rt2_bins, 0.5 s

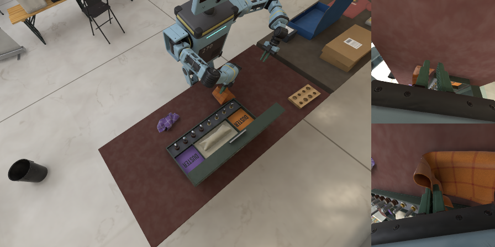R 321 -90 877, -1 -52 -86, 0 86 -52, 3. L 346 316 970, 0 -50 -87, 100 0 0, 16. Base. Camera 887 -754 2036, -40 21 -89, 61 79 -9

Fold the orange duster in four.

0 129 132 127 123 128 129 255 128 128 128 128 128 128 219 128 128 128
